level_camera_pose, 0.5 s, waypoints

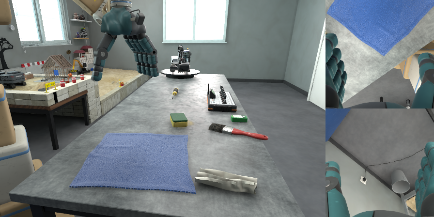R -512 101 59, 0 100 0, 82 0 57, 156, tips 0 -96 181, 43 93 184, 14 93 184, -14 93 184, -43 93 184. L -122 99 673, -1 100 0, -79 -1 -61, 153, tips 0 91 181, 43 -87 184, 14 -87 184, -14 -87 184, -43 -87 184. Camera 368, 0 32 95, 100 0 0
R372525265500600500582500557156t500500500i500500500m500500500r500500500l500500500 L470525418499600500421499439153t500500500i500500500m500500500r500500500l500500500

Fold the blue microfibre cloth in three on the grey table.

L491539418498600497444496417114t500480500i500522500m500522500r500522500l500522500
